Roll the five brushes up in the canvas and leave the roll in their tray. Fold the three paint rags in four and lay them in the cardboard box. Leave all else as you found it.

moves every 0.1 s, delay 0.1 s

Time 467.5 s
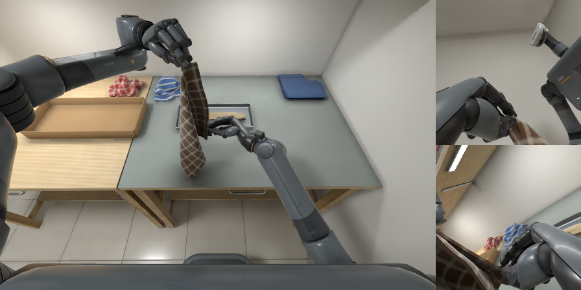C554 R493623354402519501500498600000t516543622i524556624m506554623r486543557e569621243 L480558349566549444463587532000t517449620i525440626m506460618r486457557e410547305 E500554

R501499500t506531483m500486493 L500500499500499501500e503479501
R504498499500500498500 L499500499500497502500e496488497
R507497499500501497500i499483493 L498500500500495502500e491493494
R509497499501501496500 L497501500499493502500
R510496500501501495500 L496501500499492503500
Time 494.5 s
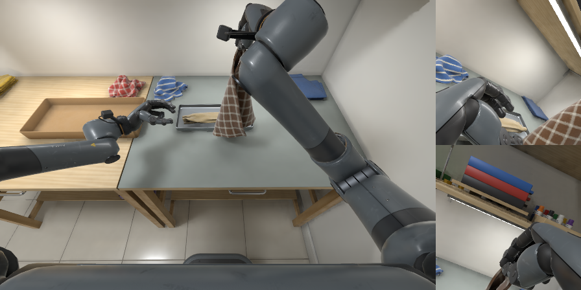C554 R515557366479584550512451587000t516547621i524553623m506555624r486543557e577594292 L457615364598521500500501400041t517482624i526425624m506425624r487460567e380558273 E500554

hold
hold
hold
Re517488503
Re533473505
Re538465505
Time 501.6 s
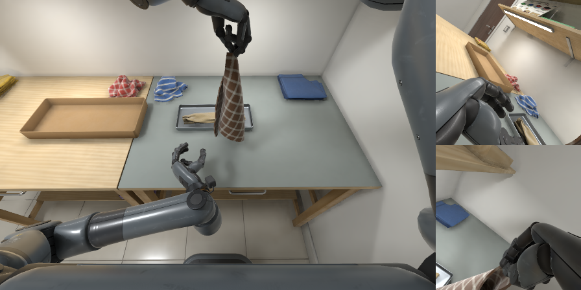C554 R509561366514599499599486503000t515547621i524553623m506556625r486543557e534501297 L481624331525521595597501475041t517482624i526425624m506425624r487460567e408608261 E500554

hold
hold
R500500500
hold
hold
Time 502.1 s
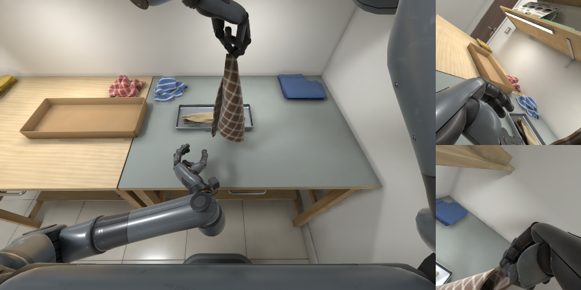C554 R509561365514599499599486502000t515547621i524553623m506556625r486543557e534502298 L482624331524520595597501476041t517482624i526425624m506425624r487460567e409610260 E500554

hold
hold
hold
hold
hold
hold
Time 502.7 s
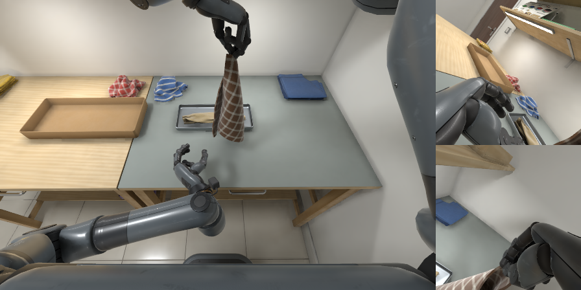C554 R509561365514599499599486502000t515547621i524553623m506556625r486543557e534502298 L482624331524520595597501476041t517482624i526425624m506425624r487460567e409610260 E500554

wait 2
L506501506500499500500t500499500i500501500m500501500e509506496
L512503512t500496500m500502500r500500499e518512492
L514503514501499499500t500499500r500499500e521514491
L512504514501499499500t500495499i500502500m500503499r500500499e520512492
L512504514501499500500t501488498i500506500m500506499r500500497e519508499
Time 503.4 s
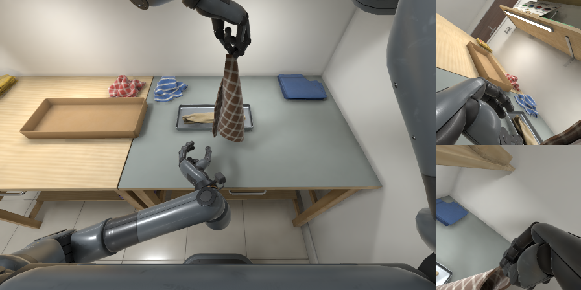C554 R509561365514599499599486502000t515547621i524553623m506556625r486543557e533502298 L486625335523520595597501477037t517480624i526426624m506426624r487460566e415613258 E500554

L512504514501499500500t500499500i500499500m500500501r500500501
L512504515502499500500t500497500i500501500m500502500r500499500
L512504515501499500500t500506501i500499500m500498500r500500502
L508502514m500499500
L504501514t500503501m500499501
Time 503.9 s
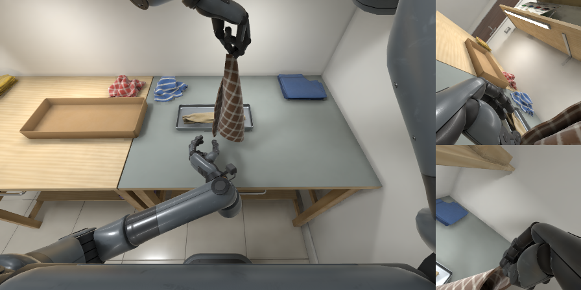C554 R509561365514599499599486502000t515547621i524553623m506556625r486543557e533502297 L492627343520517596598501479030t517475623i526428624m506429624r487459566e425616260 E500554

L502501514
L502501514i500499500
L502501514i500501501
L502501515
L503500514i500501500e505497510
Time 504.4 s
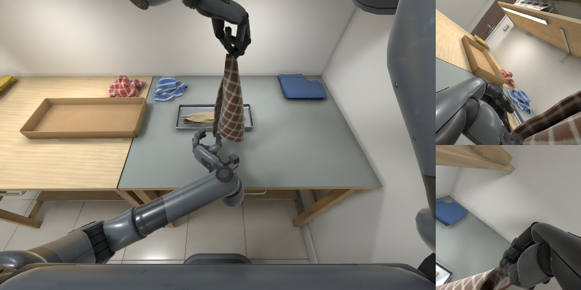C554 R509561365514599499599486502000t515547621i524553623m506556625r486543557e534502298 L494628351520517596598501479033t517478624i526428625m506428625r487460567e428616264 E500554

L503501513
L501501509
L500500503
hold
hold
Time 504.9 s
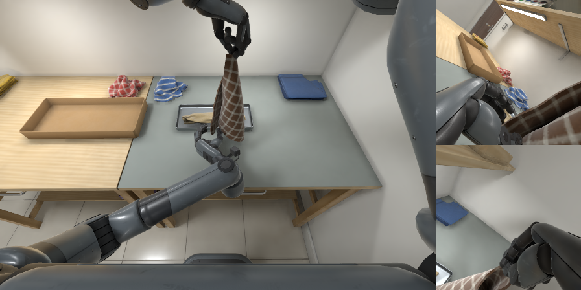C554 R509561365514599499599486502000t515547621i524553623m506556625r486543557e533502297 L495629356520518596598501479033t517478624i526429625m506428625r487460567e431615267 E500554

hold
hold
hold
hold
hold
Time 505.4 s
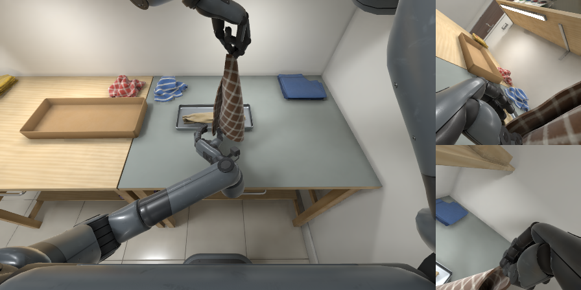C554 R509561365514599499599486502000t515547621i524553623m506556625r486543557e533502297 L495629356520518596598501479033t517478624i526429625m506428625r487460567e430615267 E500554

hold
hold
hold
hold
hold
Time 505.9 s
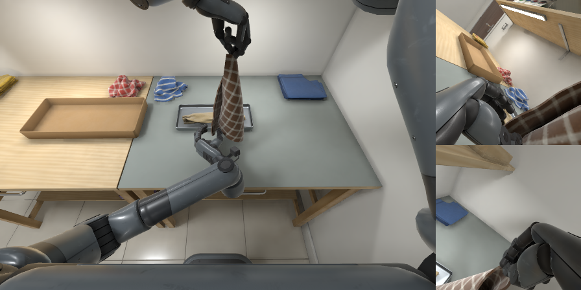C554 R509561365514599499599486502000t515547621i524553623m506556625r486543557e533502298 L495629356520518596598501479033t517478624i526429625m506428625r487460567e430615267 E500554

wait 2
L499500502t500497500i500501500m500502500
L498499504t500494499i500502500m500503499
L498499505t501483496i499507499m500508498r500500498
L499500505t500497500i500504500m500504500r500499500
Lt501492498i500504499m500504499r500500499
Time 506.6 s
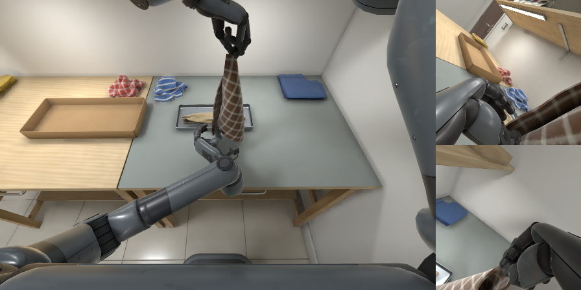C554 R509561365514599499599486502000t515547621i524553623m506556625r486543557e533502298 L494628357520518596598501479022t517471623i525432624m506432624r487460566e430615267 E500554

Lt499506502i500500501m500499501r500500501
L500499500t499502501i500501501m500502501
Lt499504501m500500501
Lt501492498i500504499m500504499r500500499
Lt500499500i500503500m500502500r500500501
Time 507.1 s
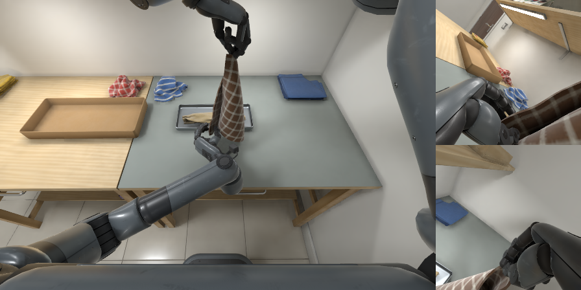C554 R509561365514599499599486502000t515547621i524553623m506556625r486543557e533502298 L494628358520518596598501479019t517470624i525435625m506435625r487460567e430615268 E500554

L501500500t501494499i500505499m500504499r500500499
Lt499502501i500501500m500501500r500500501
Lt500498499i500503499m500502499r500500499
Lt501485495i499508498m500508497r500500498
Lt500499500i500500501m500500501r500500501
